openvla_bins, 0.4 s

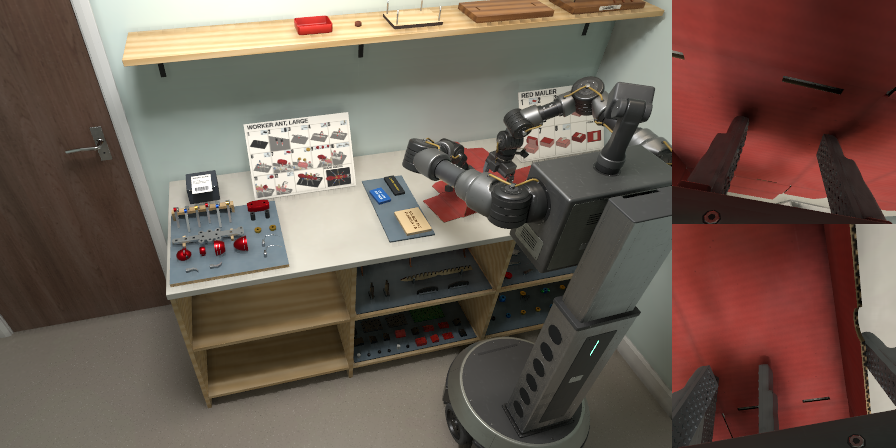R 627 -163 1934, -3 70 72, 44 65 -61, 110. L 560 -147 2004, 53 43 73, -43 -60 67, 55. Base. Camera 2037, 0 -75 -66

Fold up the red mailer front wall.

124 123 137 128 128 128 255 128 128 128 128 128 128 127 128 128 128
